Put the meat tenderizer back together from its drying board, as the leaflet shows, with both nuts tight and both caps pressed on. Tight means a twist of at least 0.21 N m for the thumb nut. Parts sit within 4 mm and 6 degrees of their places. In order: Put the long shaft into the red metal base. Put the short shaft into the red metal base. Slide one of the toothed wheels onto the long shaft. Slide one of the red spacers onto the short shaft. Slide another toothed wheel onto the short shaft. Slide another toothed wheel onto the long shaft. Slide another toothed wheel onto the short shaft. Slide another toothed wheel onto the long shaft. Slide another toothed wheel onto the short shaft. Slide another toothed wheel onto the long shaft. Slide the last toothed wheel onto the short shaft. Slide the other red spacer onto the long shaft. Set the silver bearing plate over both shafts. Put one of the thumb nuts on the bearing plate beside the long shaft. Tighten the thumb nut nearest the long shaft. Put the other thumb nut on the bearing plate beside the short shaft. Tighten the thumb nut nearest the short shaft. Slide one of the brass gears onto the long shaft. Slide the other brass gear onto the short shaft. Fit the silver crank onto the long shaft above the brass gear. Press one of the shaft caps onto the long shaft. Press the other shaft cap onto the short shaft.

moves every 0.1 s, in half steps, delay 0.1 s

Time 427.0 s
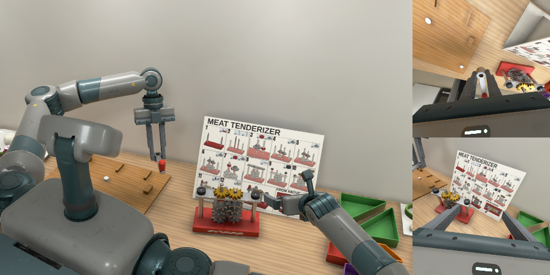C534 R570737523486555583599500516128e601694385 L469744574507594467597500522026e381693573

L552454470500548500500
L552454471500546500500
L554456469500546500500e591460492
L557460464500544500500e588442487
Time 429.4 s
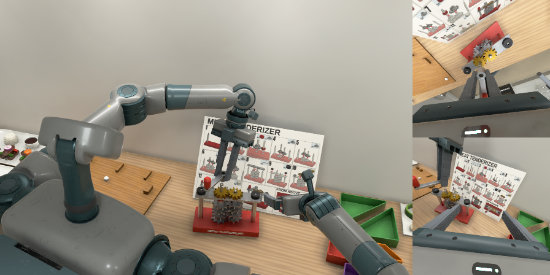C534 R570737523486555583599500516128e601695385 L520741546480594472582500442026e449681556

hold
L496500499
hold
hold
hold
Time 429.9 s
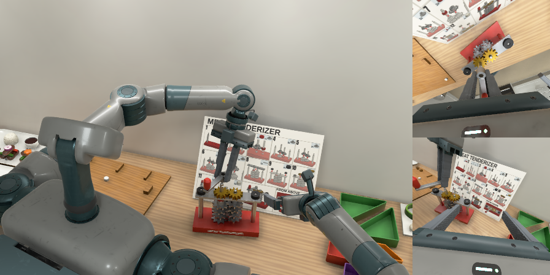C534 R570737523486555583599500516128e601695385 L520742547480594472582500442026e449681556

hold
L494498500
hold
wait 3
L497498497
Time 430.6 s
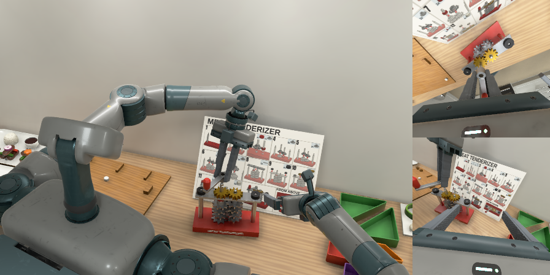C534 R570737523486555583599500516128e601695385 L520742547480594472582500442026e449681556

hold
L495500495
L495502495
L495506495e503500497
L495508495
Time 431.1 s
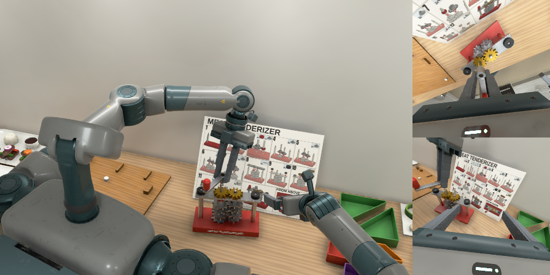C534 R570737523486555583599500516128e601695385 L520743546480594472582500442026e448681556

L495508497
L497508497
L497508497
L497508497
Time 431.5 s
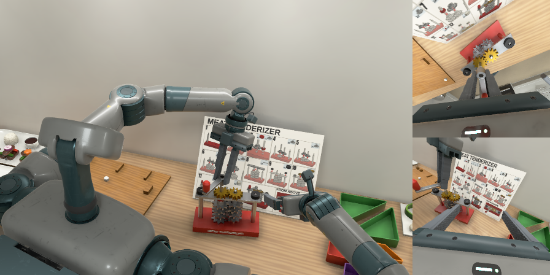C534 R570737523486555583599500516128e601695385 L519744546480594472582500442026e448681557

hold
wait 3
L498500499
hold
L496504501
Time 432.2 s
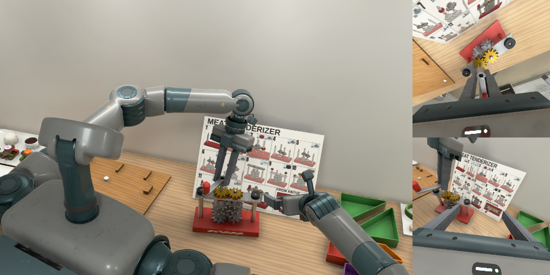C534 R570737523486555583599500516128e601695385 L519746546480594472582500442026e448682557

L496506501
L496508501
L496508499
L498510499
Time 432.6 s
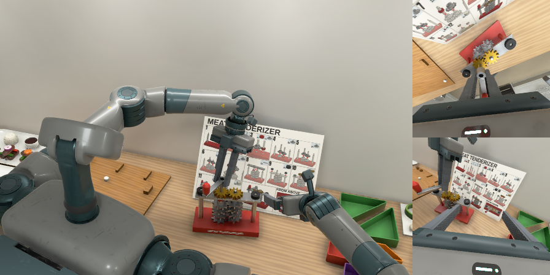C534 R570737523486555583599500516128e601695385 L519747546480594472582500442026e448683557

L498510499
L498510499
L496508499
L496506499
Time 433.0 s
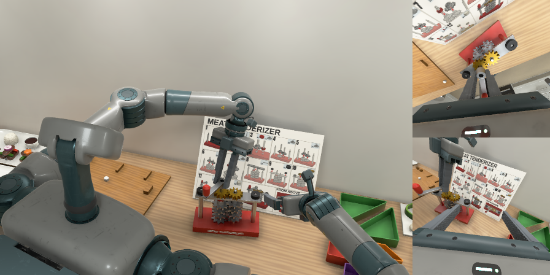C534 R570737523486555583599500516128e601695385 L520749546480594472582500442026e448684557

L494504500
hold
hold
hold
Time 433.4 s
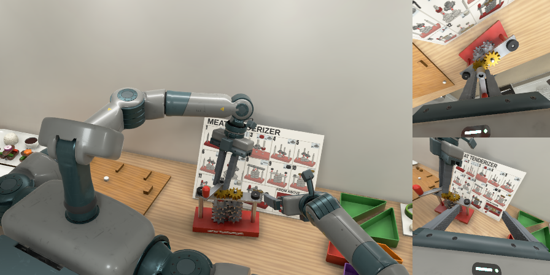C534 R570737523486555583599500516128e601695385 L519750546480594472582500442026e448685557

L498500501
L498502501
L500504500
L499506498
L498508499
